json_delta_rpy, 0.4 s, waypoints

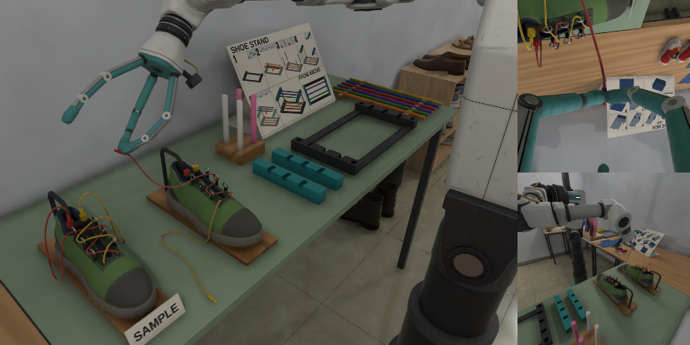R 528 148 1085, -12 73 -68, -77 37 52, 61, tips 0 -4 199, 4 4 199, -87 50 198. Camera -10 487 1419, 51 -67 -54, -80 -61 1

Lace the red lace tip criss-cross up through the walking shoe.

{"arm": {"position": {"x": 6.3, "y": -20.6, "z": -6.3}, "rotation": {"roll": -5.0, "pitch": 13.3, "yaw": -14.5}, "grip": 0.33, "thumb": {"thumb_x": 0.0, "thumb_y": 5.8, "thumb_z": -1.5}, "index": {"index_x": -5.6, "index_y": -9.3, "index_z": -3.8}, "middle": {"middle_x": -0.3, "middle_y": 0.1, "middle_z": -0.1}}}
